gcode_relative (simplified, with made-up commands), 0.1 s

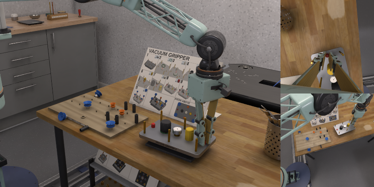R 1045 384 77, 0 0 -100, -31 -95 0, 15. Base. Camera 1532 -524 650, -61 70 -37, 75 66 0

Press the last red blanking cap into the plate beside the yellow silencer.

G91 G1 X0.0 Y0.0 Z-1.0 A0.0 B0.0 C0.0 S7.1
